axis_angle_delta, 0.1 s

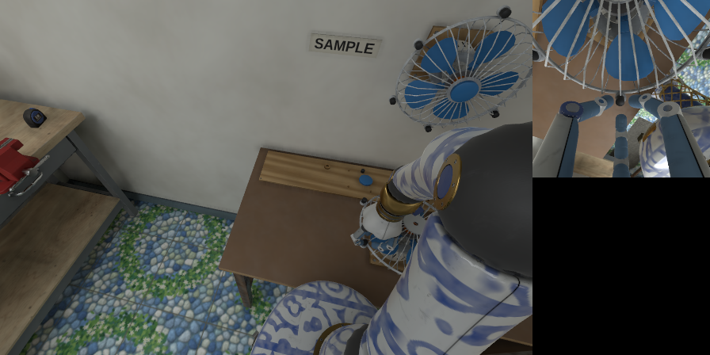R 352 -37 928, 1 -1 -100, -100 2 -2, 26, tips 0 -21 147, 18 10 147, -18 10 146. Base. Camera 14 168 1548, 61 14 -78, 23 -97 0

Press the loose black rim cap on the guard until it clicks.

position: 0.2 0.1 0.0; gripper: 1.7; thumb: 0.0 0.5 0.0; index: -0.4 -0.2 0.0; middle: 0.4 -0.2 0.0
base: 0.0 0.0 0.0
